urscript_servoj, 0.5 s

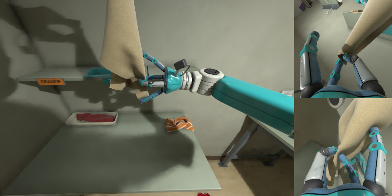R joints 36 18 -36 77 122 -49 11, 475 41 1172, 3 100 0, 100 -3 -7, 0, tips 0 -16 122, 81 0 119, 0 -7 111, -82 0 119. L joints 61 23 -6 121 57 -99 18, 468 80 1458, 58 -67 -47, -31 36 -88, 0, tips 0 4 125, 75 0 122, 0 -5 127, -75 0 122. Torso joints 679. Base. Head 3 32. Camera 166 5 1295, 85 5 -53, 5 -100 0
servoj([0.6276, 0.3223, -0.6360, 1.3510, 2.1236, -0.8632, 0.1863]) # right
rq_move(255) # right
set_thumb([0.000, -0.016, 0.122]) # right
set_index([0.081, 0.000, 0.119]) # right
set_middle([0.000, -0.007, 0.111]) # right
set_ring([-0.082, 0.000, 0.119]) # right
servoj([1.0709, 0.4100, -0.1040, 2.1137, 0.9994, -1.7313, 0.3141]) # left
rq_move(255) # left
set_thumb([0.000, 0.004, 0.125]) # left
set_index([0.075, 0.000, 0.122]) # left
set_middle([0.000, -0.005, 0.127]) # left
set_ring([-0.075, 0.000, 0.122]) # left
set_torso([0.679])
set_base([0.000, 0.000, 0.0000])
set_head([0.0532, 0.5593])

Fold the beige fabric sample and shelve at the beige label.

set_thumb([0.000, 0.015, 0.102]) # right
set_index([0.077, 0.000, 0.121]) # right
set_middle([0.000, -0.030, 0.093]) # right
set_ring([-0.076, 0.000, 0.122]) # right
set_thumb([0.000, -0.028, 0.097]) # left
set_index([0.076, 0.000, 0.121]) # left
set_middle([0.000, 0.044, 0.082]) # left
set_head([0.0520, 0.5602])
